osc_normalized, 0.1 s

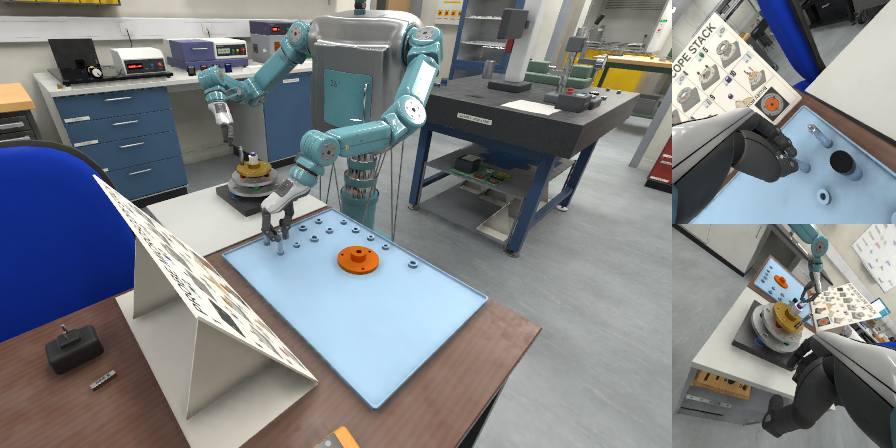R 461 -260 114, 0 1 -100, 53 85 0, 30, tips 16 16 107, 16 78 108, 6 44 74. L 700 197 63, 0 0 -100, -96 29 0, 3, tips 16 -38 124, 24 -54 125, 6 -57 125. Base. Camera 1172 682 514, -70 -48 -53, -58 81 3

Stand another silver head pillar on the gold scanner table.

[0.000, 0.000, 0.000, 0.000, 0.000, 0.000, 0.38, 0.000, 0.000, 0.000, 0.000, 0.000, 0.000, 0.000, 0.000, 0.000, -0.001, -0.001, 0.017, 0.000, 0.000, 0.000, 1.00, 0.000, 0.000, 0.000, 0.000, 0.000, 0.000, 0.000, 0.000, 0.000, 0.000, 0.000, 0.000]
